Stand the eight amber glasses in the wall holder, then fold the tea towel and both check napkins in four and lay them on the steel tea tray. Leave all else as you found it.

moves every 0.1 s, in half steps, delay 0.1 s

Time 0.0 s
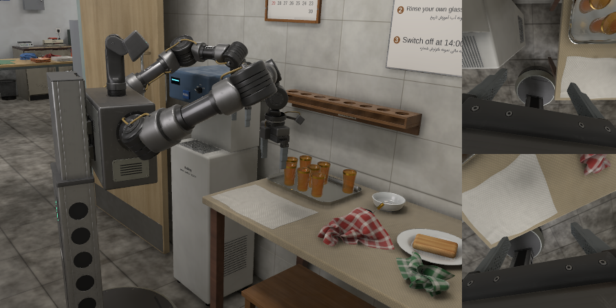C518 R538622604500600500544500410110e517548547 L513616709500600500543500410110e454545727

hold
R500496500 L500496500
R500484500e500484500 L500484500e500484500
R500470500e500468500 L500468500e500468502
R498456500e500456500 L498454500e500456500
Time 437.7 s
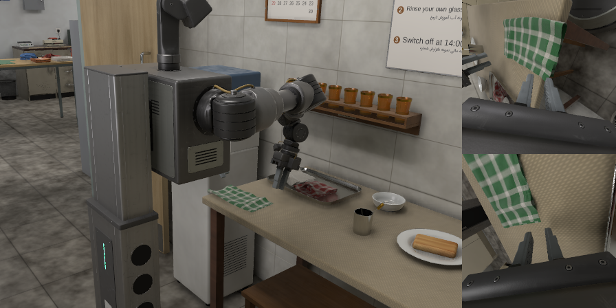C518 R548656639475595479573533560023e564558595 L498661680545570445455571554021e414573716

R537432448512500487500 L494462503522500519500
R536446426509500491506 L492464501523500521500
R536458414507500493500 L497462496523502521500
R532466409505500493500e556460413 L499464490522502519505
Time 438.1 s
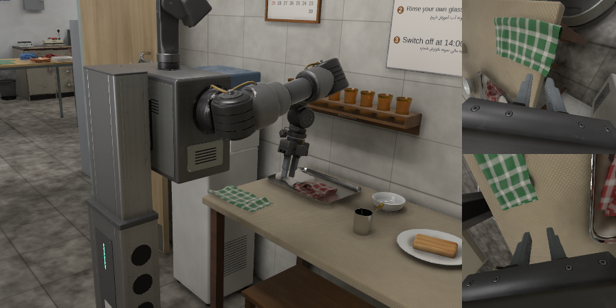C518 R556642627484598487576521562029e579547578 L496654681535584458446555564024e418563716

R530468407505500493500e551460408 L502466484522500519500
R531468405505500493505e545464405 L503468478523500521507
R533468405505500493500e541468403 L508468473523500521500
R533470405505500493500e535472402 L510470469524500519503
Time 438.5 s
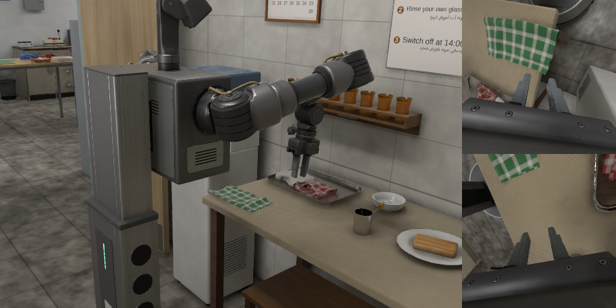C518 R562636608490599491577513563034e588539558 L496647677522594472440535572031e431554715

R532468407505500493500e527470401 L512472469524500519500
R530468409505500493504 L508472471522500519500
R528470413505500493500 L508474473520500517500
R527472419505500495500 L507476477516500514503
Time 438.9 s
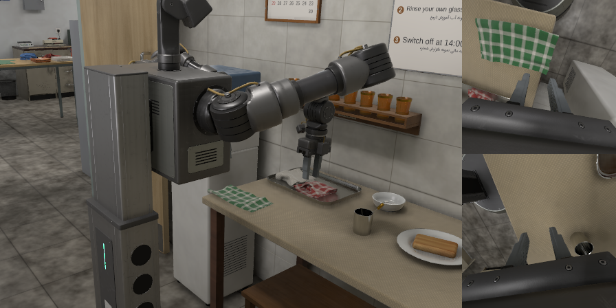C518 R569629588496600496577506563038e593534537 L498641671510599488437515576034e448544710

R523478432505500495500 L507480481515502512500
R519482448 L504484484511500510500
R513486461501500496500 L504490488509500509500e541476477
R507490475500500498505 L501492494e527480481
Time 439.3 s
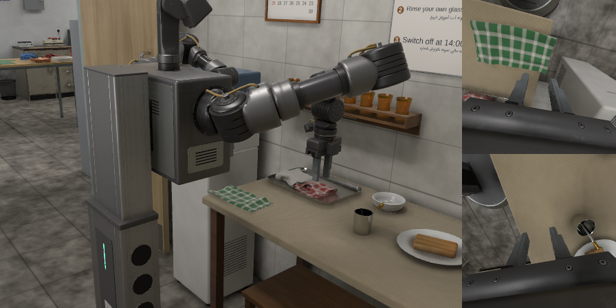C518 R573625575499600499577501563038e594533521 L500637667502600498436503577037e459539704

R504496486
R501498496500500500500 L500500498502500500500
R500498500500500500497 L500500500
hold
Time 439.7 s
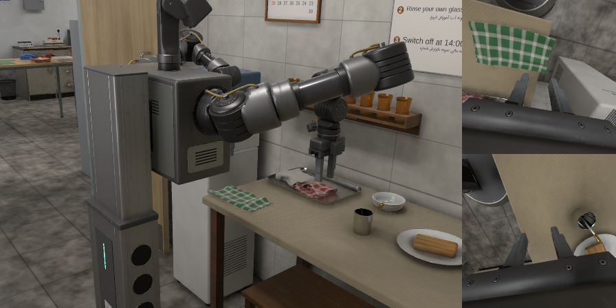C518 R574624572500600500577500563043e594532519 L500636666500600500436500577037e461537703

R500500500
hold
hold
L505504495
L512508485
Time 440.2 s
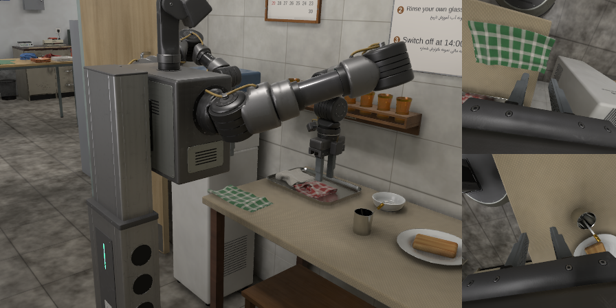C518 R574624572500600500577500563040e594532519 L500636666500600500436500577037e461537703

L521512477
L529516467498498500500
L536520458498496500500
L543524451500496500500
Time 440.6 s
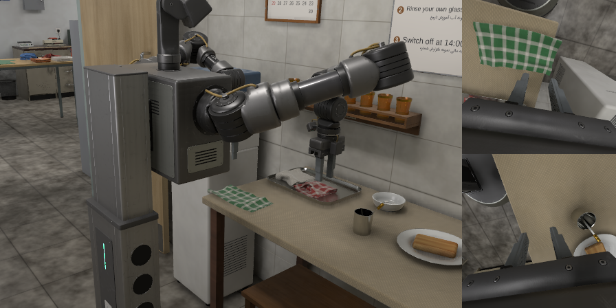C518 R574624572500600500577500563040e594532519 L505639661500600500435500576037e470540699

L550528444500496500500
L555530437500496500500
L557532435500496500500e574526445
L557536433500496500500e572530441
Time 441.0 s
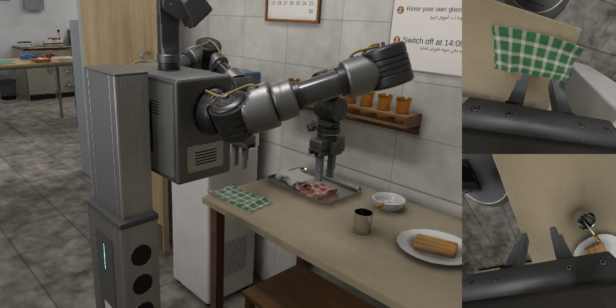C518 R574624572500600500577500563040e594532519 L514644651500600500434500575037e481544692

L555542439e564538444
L548550444500496498500e555546447
L538558457e544550455
L526560471e530548470
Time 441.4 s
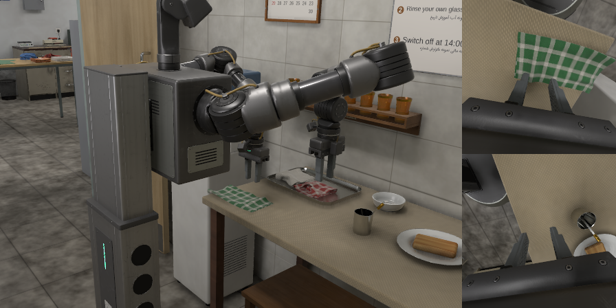C518 R574624572500600500577500563040e594533519 L526655636499600500431500573037e497555678

L517556482
L510548487
L508536489
L505524493
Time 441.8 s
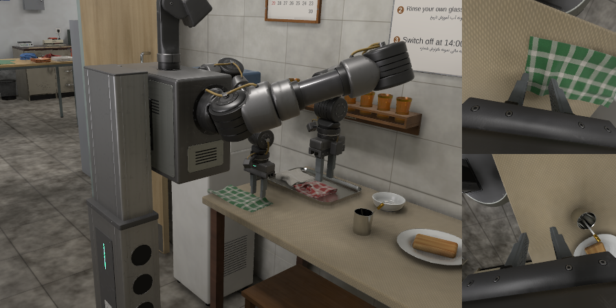C518 R574624572500600500577500563040e594532519 L529666632500600500431500573037e500563674

L503512496
hold
hold
hold
hold
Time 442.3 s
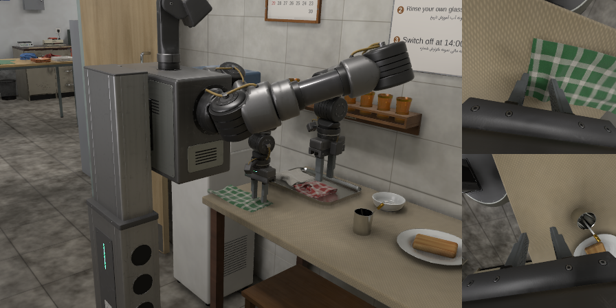C518 R574624572500600500577500563040e594532519 L530668631500600500431500573037e501565673

hold
L500498502
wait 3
L500506498
L501514496500500502500
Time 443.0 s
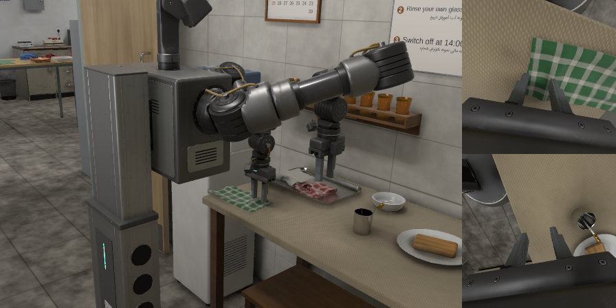C518 R574624572500600500577500563040e594532519 L530668632500600500431500573037e501565673

L499516494
L501514496
L500508498502500500500
hold
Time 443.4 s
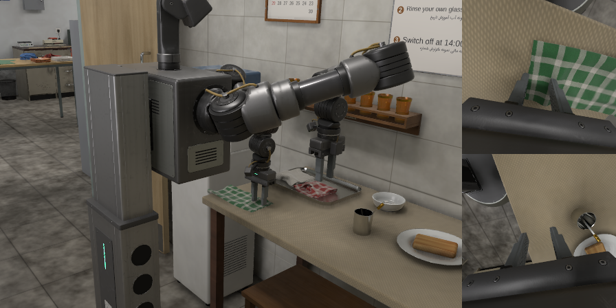C518 R574624572500600500577500563040e594532519 L530671631499600500431499573037e501567672

hold
L500500500
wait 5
L500502500
L500506500
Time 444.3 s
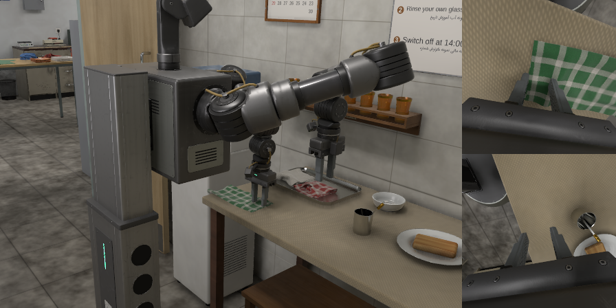C518 R574624572500600500577500563040e594532519 L530671631499600501431499573037e502567671

L498508500
L498510500
L500510500
L500508500
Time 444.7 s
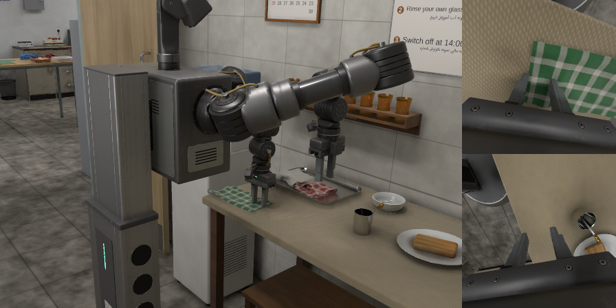C518 R574624572500600500577500563040e594532519 L530673631499600501431499573037e502568671

L500508500
L500510502
L500512502
hold
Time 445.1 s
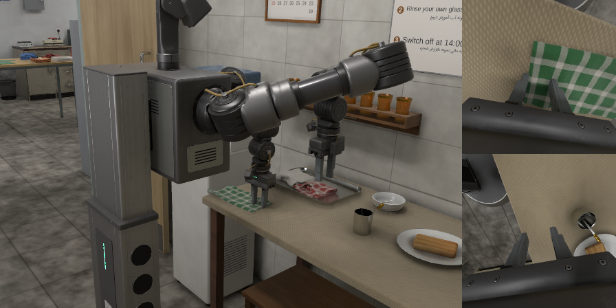C518 R574624572500600500577500563040e594532519 L530673631499600500431499573036e502569671

hold
hold
L500510502500500500500
hold
L500508500
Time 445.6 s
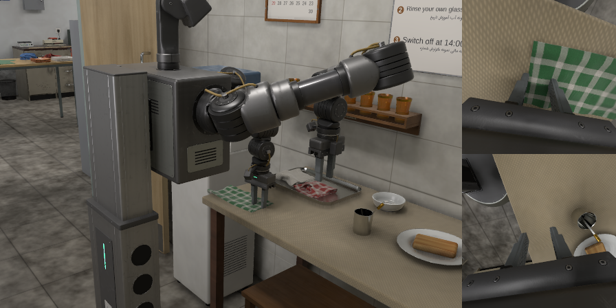C518 R574624572500600500577500563040e594532519 L530673631500600500431500573037e501569672

hold
hold
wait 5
L500508502498500500500
hold
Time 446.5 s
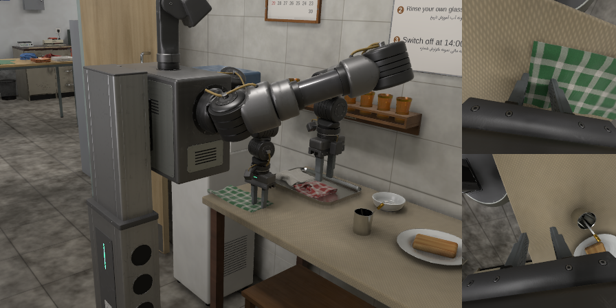C518 R574624572500600500577500563040e594532519 L530673631500600499431500573037e501569672

L500510500
hold
L500508500
hold
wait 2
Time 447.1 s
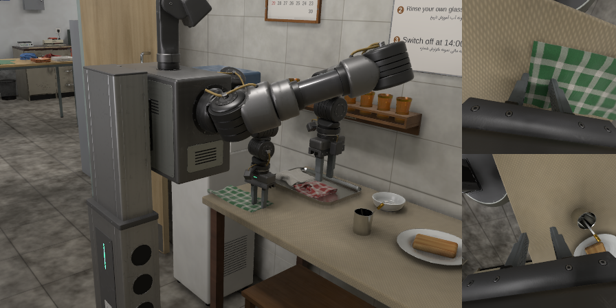C518 R574624572500600500577500563040e594532519 L530673631500600499431501573037e501569672

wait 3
L498510502500500500495
L497508504
L495508505500500500490
L495508505
L495508505500500500494
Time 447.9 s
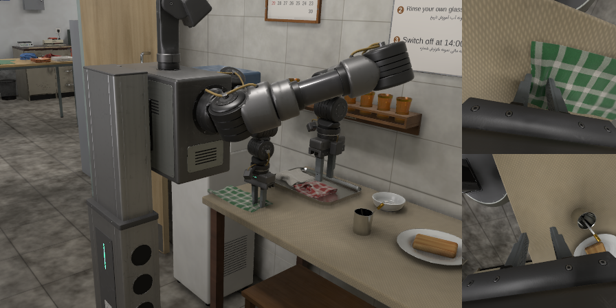C518 R574624572500600500577500563040e594532519 L529673631500600499431501572027e501569673

L493508507
L493508507500500502495
L493510507
L495508505500500500494
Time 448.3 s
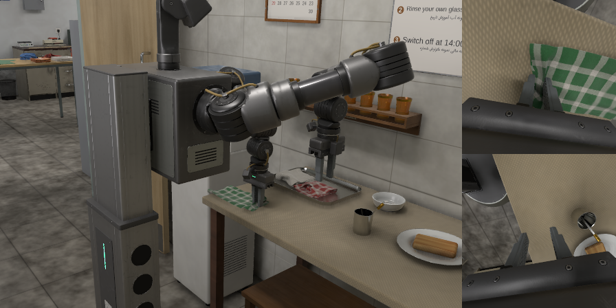C518 R574624572500600500577500563040e594532519 L529673632500600499431501572016e500569674

L493508507
L493508507500500500497
L493510507
L493510505
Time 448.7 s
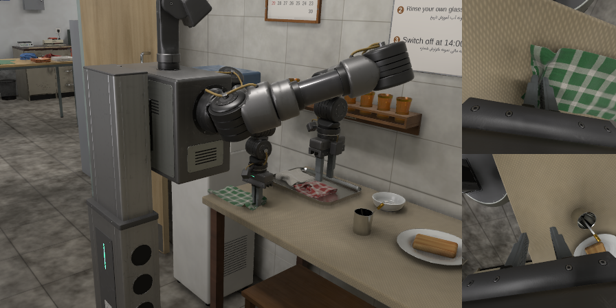C518 R574624572500600500577500563040e594532519 L528673633501600499431502572006e499569675

L493508507
L493508507
L495510505500500502495
hold
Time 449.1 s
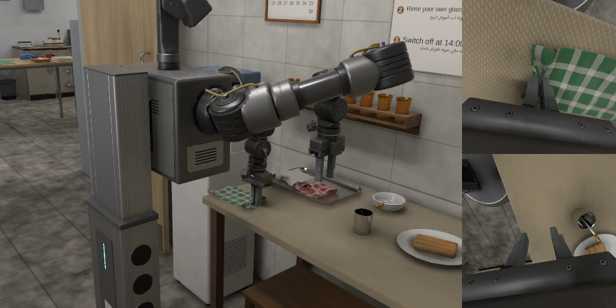C518 R574624572500600500577500563040e594532519 L527673633501600499431501572002e499569676

L498508502
hold
hold
hold
L498496502
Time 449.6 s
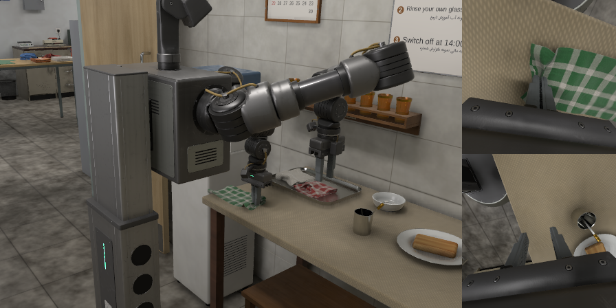C518 R574624572500600500577500563040e594532519 L527673633501600499431501572002e499569676

L497490504502502502500
L497482504504502503500
L496476503
L494474503
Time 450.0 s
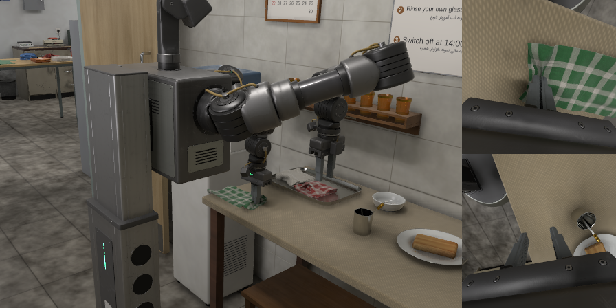C518 R574624572500600500577500563040e594532519 L527671634499600500432500573002e499566676

L493474507
L493476509
L491476509
L491478509
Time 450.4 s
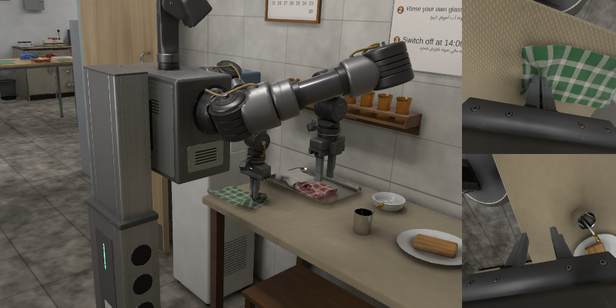C518 R574624572500600500577500563040e594532519 L525666635500600500432499573002e498563678

L489478511
L486480512500502500500
L486480514
L486482516
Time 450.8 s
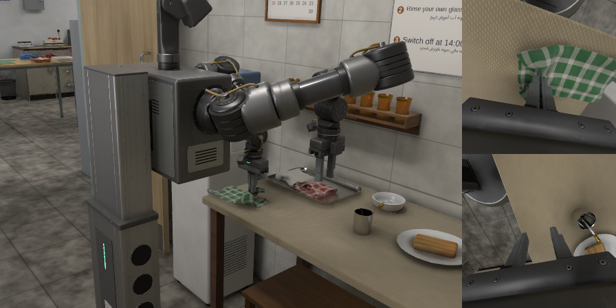C518 R574624572500600500577500563040e594532519 L523661638500600500432500574002e494558681

L486484514
L486486512
L488488513
L493494509
